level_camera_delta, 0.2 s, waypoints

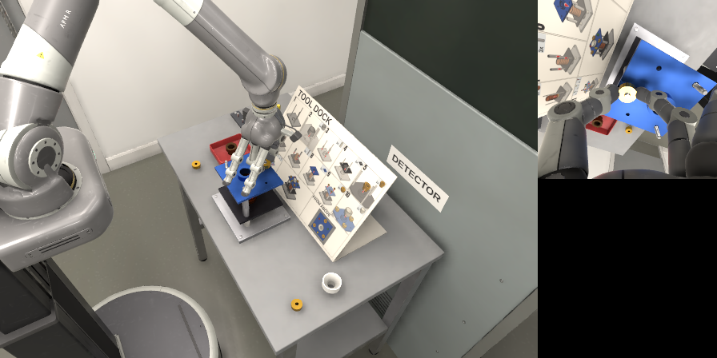R -14 792 760, 0 100 1, -59 0 -80, 21, tips 0 -23 175, 30 123 158, 0 21 177, -30 125 157. Base. Camera 1792, 0 75 66, 100 1 0

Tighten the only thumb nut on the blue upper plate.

R500500500499556501485t500510497i500503497m500482493r500502498 B500500500
